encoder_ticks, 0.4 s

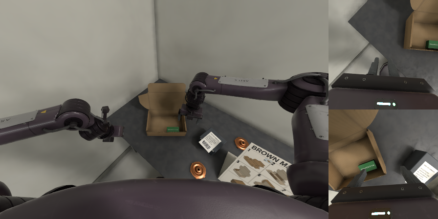R joints 91 34 -108 96 -72 -1 -13, 480 -145 136, 0 0 -100, -27 -96 0, 100. L joints 86 73 -101 138 -70 -30 -30, 376 240 180, 34 -1 -94, -1 -100 0, 26. Torso joints 859. Base. Head 0 53. Camera 130 2 712, 60 0 -80, 0 -100 0
3086,2432,815,3135,1226,2038,1905,100,3026,2883,898,3618,1247,1712,1704,26,859,0,0,2048,2048,2648

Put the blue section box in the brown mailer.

3095,2623,811,3151,1221,2037,1973,100,3026,2884,898,3618,1248,1711,1702,26,860,0,0,2048,2048,2648
